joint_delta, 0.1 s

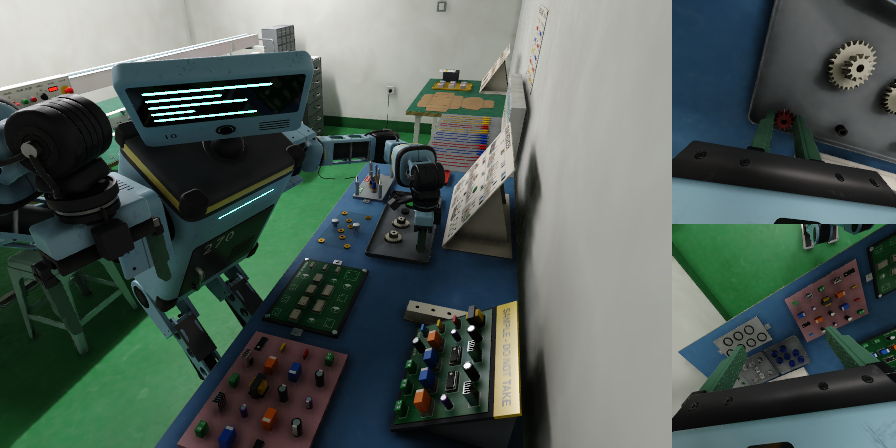R joints 29 123 32 104 130 -105 30, 379 -395 345, 0 0 -100, 0 100 0, 110. L joints 101 69 -68 115 -96 95 -112, 457 360 36, 0 0 -100, -41 91 0, 26. Torso joints 328. Base. Camera 843 -562 682, -51 69 -51, 81 58 -2

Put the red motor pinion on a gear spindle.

L534507529504540550503474 B500500500
